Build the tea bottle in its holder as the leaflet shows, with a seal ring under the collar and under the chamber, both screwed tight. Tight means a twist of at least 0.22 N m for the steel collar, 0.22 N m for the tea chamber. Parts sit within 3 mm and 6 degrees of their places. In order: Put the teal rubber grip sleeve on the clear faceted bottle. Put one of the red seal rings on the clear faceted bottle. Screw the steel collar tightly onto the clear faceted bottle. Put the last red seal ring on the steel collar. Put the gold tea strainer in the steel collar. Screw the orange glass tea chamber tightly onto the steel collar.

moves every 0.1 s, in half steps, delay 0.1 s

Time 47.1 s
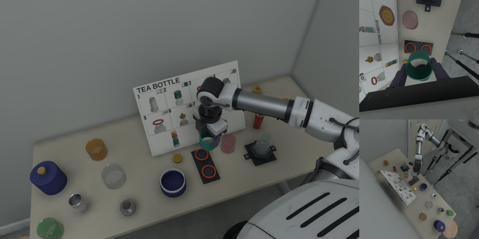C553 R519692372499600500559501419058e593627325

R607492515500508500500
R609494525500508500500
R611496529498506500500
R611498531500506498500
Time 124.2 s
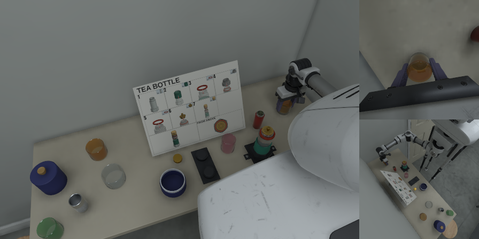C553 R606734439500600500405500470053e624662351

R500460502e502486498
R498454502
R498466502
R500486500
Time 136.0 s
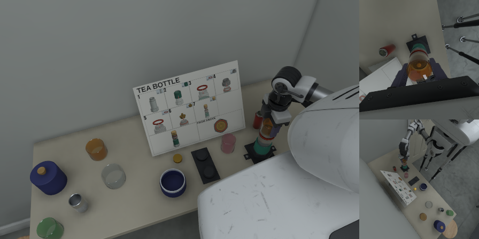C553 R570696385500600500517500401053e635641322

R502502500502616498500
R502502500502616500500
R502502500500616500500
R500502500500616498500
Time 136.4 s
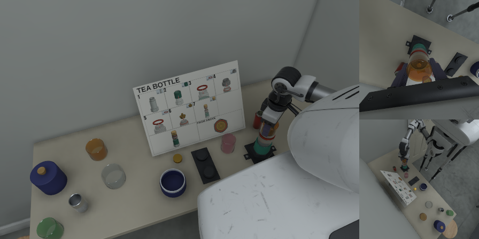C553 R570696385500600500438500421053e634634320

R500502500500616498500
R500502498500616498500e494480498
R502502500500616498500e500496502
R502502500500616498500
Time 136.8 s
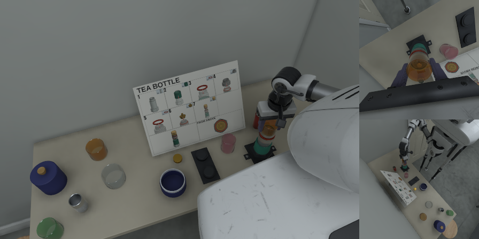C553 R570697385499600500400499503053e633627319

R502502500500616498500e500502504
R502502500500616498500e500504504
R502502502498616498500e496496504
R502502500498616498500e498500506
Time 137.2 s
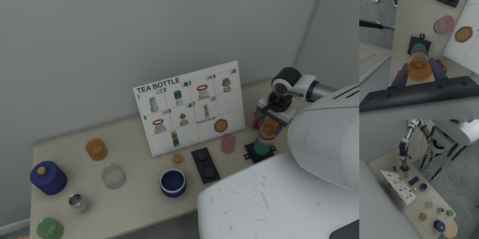C553 R570697385499600501435499576053e633628319

R500502500500616498500
R502502498500616498500e492476500
R502502498498608500514
R502500498498570500512
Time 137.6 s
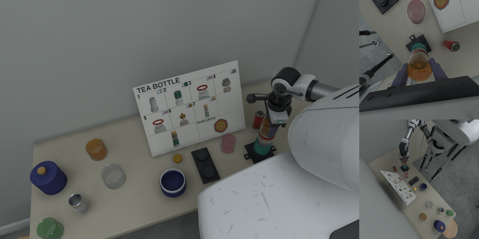C553 R571697385500600501513499599053e632625319

R500500498498528500500
hold
R500500500
hold
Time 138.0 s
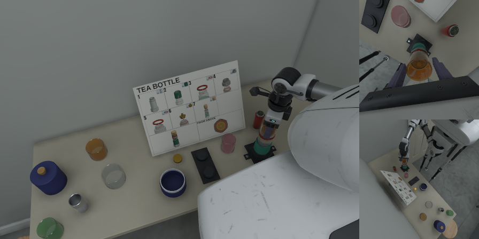C553 R571697385500600500543500590065e631622319

hold
hold
R500500500500454500500
R500500500500408500500
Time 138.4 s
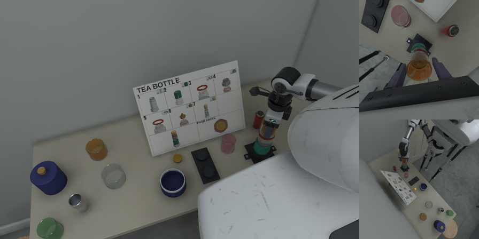C553 R571697385500600500543500590065e631622319

R500500500500386500500
R500500500500384500500
R500500500500384500500
R500500500500384500500e512542505
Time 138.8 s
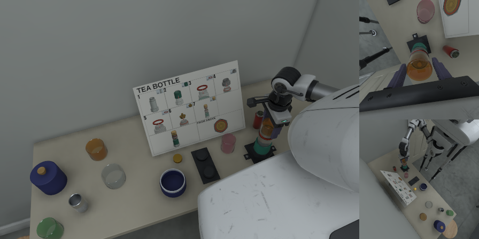C553 R571697385500600500482500598065e633629320

R500500500502384500500
R500502502500384500500
R500502500500384500500
R500500502500384500500
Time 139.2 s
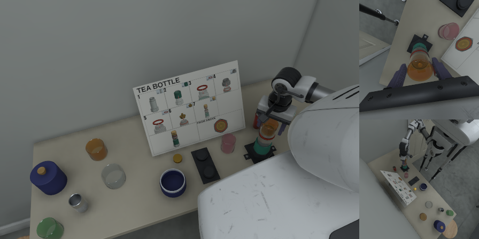C553 R571697385500600500415500552065e635637321

R500500500500384500500
R500500500500384500500
R498500500500384500500
R500500500500384500500
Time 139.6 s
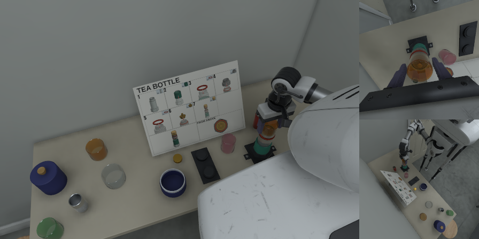C553 R571697385500600500404500472065e636643322

R500500500500384500500
R500500498500384500500
R498500498500384500500
R500498498500384500500e500530506
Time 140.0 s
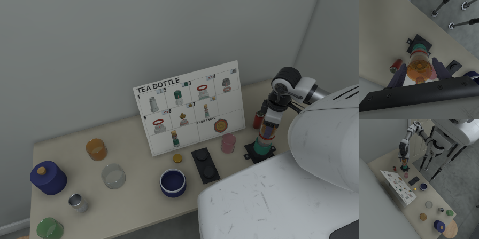C553 R570697385500600500456500410065e636648323

R500500500500384500500e500506502
R500502500500384500500e500486496
R500500500500384500500
R500500500500392500500
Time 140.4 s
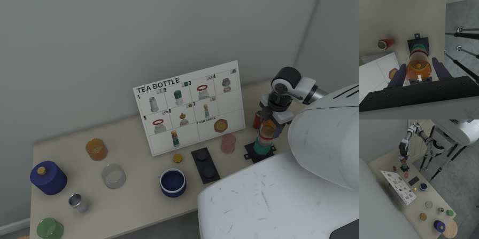C553 R570697384500600500547500412065e636649323

R500498502500432500500
R500502500500474498500
hold
R500500500500500500478
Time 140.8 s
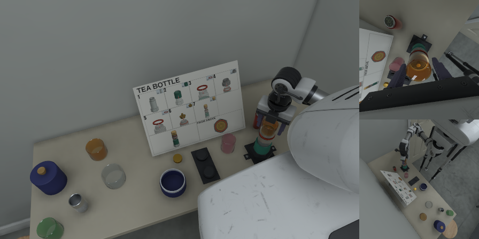C553 R571697385500600500584500446065e636651324

hold
hold
hold
hold
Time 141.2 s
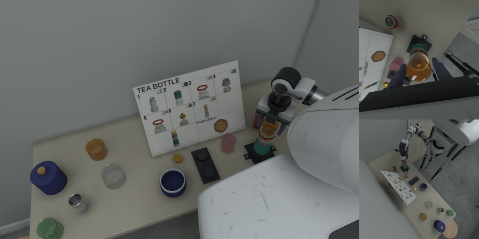C553 R571697385500600500584500446065e636651324

hold
R500500498500508500500
R500502500500546500500
R500502500500588500500
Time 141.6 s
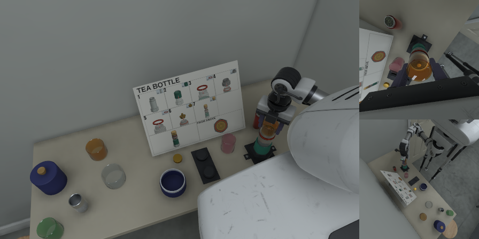C553 R570697384500600500583500445053e636651324

R500502500500610500500
R502502500500616500500
R502502500500616500500
R500502500500616500500
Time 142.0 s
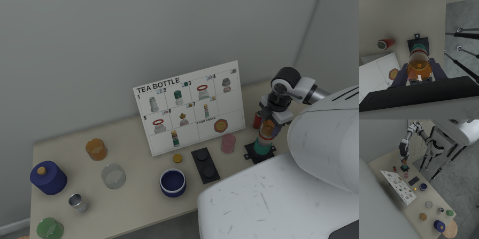C553 R570697385500600500527500404053e636647323

R500502500500616500500
R500502500500616500500
R500502500500616500500e498476496
R500502500500616498500
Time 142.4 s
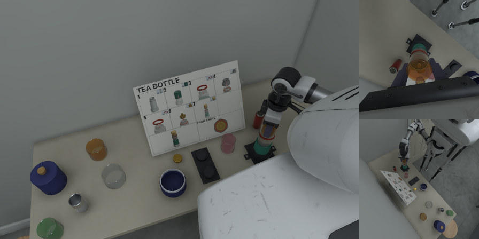C553 R570697385500600500447500415053e635641322

R502502500500616498500
R502502500500616498500
R502502500500616498500
R502502500500616498500
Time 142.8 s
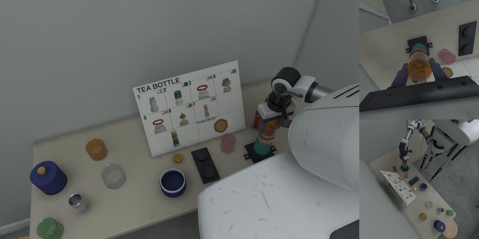C553 R570697385500600500402500482053e635635321

R502502498500616498500
R502502498500616498500
R502502498500616498500e496488500
R502502498500616498500e500506502
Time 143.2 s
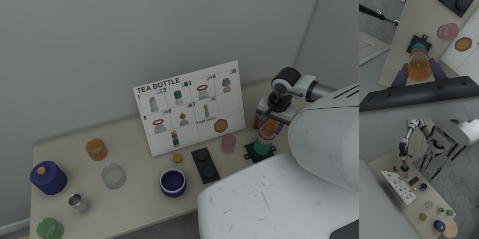C553 R570697385499600500421499561053e633627320

R502502500498616498500
R500504500498616498500e496492504
R500502498498616498500e500502504
R500502498498608500515
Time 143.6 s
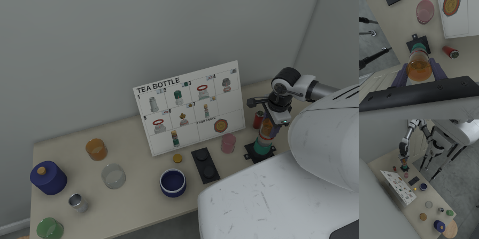C553 R571697385500600500492500600053e632626320

R500502500498570500512
R500502500498528498500
R500502500
R500500500500500500500
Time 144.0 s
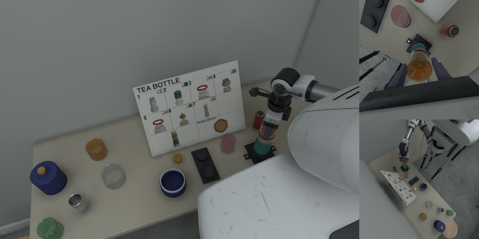C553 R571698385500600500543500590068e632625320

hold
hold
hold
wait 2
R500500500500454500500
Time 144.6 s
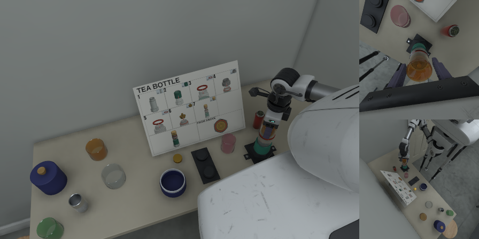C553 R571698385500600500543500590065e632625320

R500500500500408500500
R500500500500386500500e514542505
R500500500500386500500
R500500500500386500500
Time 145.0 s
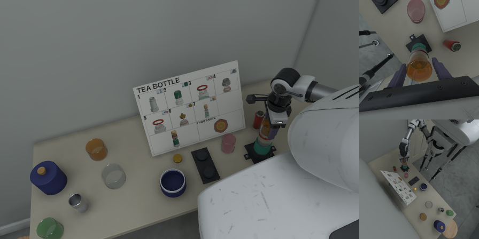C553 R571697385500600500492500600065e633630320

R502500500500384500500
R502500500500384500500
R500500498500386498500e506536506
R498500498500386498500
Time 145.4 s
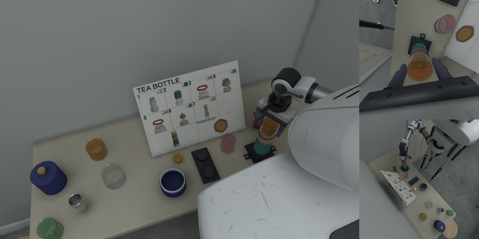C553 R571697385500600500421500562065e635637321

R500500500500384500500
R500500500500384500500
R500500500500386500500
R500500500500386500500
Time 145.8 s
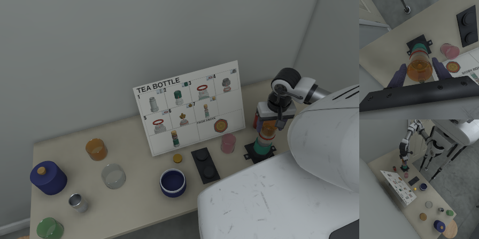C553 R571697385500600500400500494065e636643322

R500500500500386500500
R500500500500386500500
R500500500500384500500
R500500502500384498500
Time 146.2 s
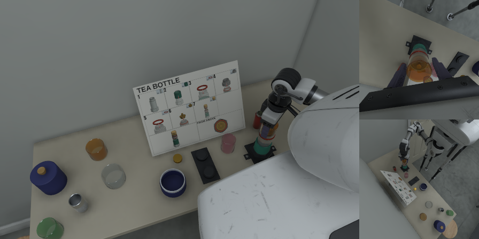C553 R570697385500600501445500417065e636648323

R500500502500386498500
R500500500498386500500e500490500
R500500498498386500500
R500500498500384500500
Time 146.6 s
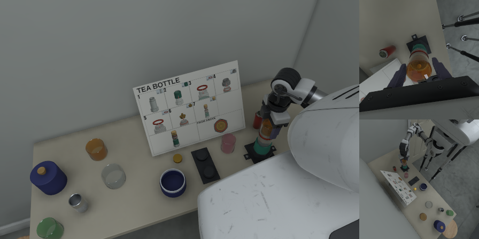C553 R570697385500600500524500403065e636651324

R500500500500384500500
R500500502500386500500e500496500
R500500502500386500500e500478496
R500500500500384500500
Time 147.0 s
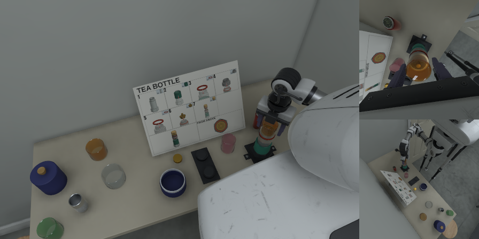C553 R571697384500600500582500443065e636652324

R500500500500384500500
R500498502500386500500
R500500500500394498500
R500500500500430498500
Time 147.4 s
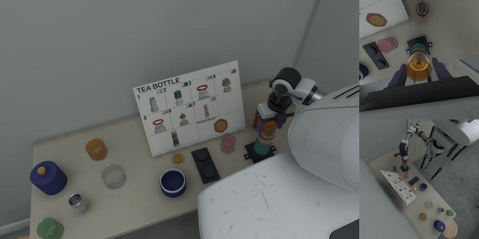C553 R571697385500600500595500532065e636653324

hold
R500500500
R500500500500500500478
hold
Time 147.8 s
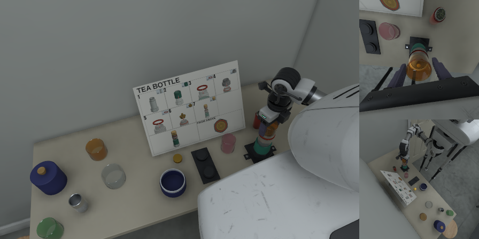C553 R571697385500600500581499559065e636654325

hold
hold
hold
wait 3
R500500500500546500500
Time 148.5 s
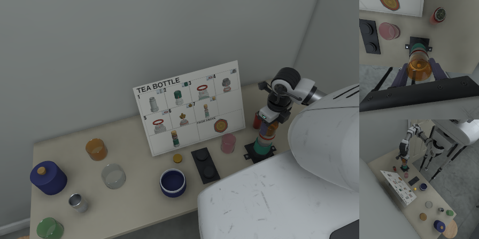C553 R571697385500600500580499559053e636654325

R500502500500590500500
R500502500500610502500
R502502500500612502500
R500504500500612500500
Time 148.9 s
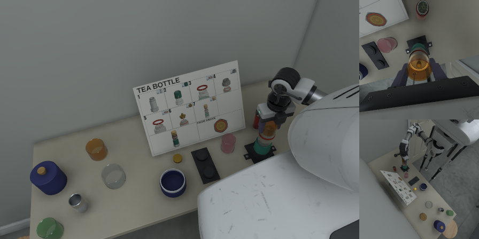C553 R571697385500600500599500513053e636651324

R500504500500612500500
R500504500500612500500
R500504500500612500500
R500504500502612500500
